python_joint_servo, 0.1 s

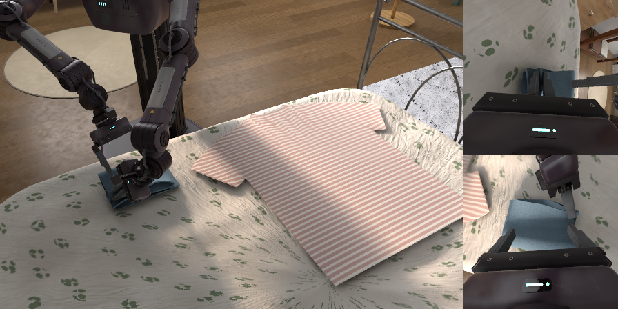R joints 77 3 -106 75 -32 -14 93, 525 193 652, 30 54 -79, 88 -48 1, 110. L joints 70 20 -100 20 -61 51 -120, 623 202 609, 3 -68 -73, -60 -60 53, 7. Torso joints 545. Camera 1311 750 1451, -73 -21 -65, -28 96 0
right.servo_j([1.346, 0.050, -1.850, 1.301, -0.560, -0.238, 1.625])
right.gripper.move(0.110)
left.servo_j([1.230, 0.356, -1.737, 0.354, -1.056, 0.891, -2.091])
left.gripper.move(0.007)
torso.move(0.545)

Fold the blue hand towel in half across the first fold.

right.servo_j([1.326, 0.046, -1.850, 1.283, -0.551, -0.240, 1.627])
left.servo_j([1.230, 0.355, -1.740, 0.354, -1.055, 0.892, -2.091])
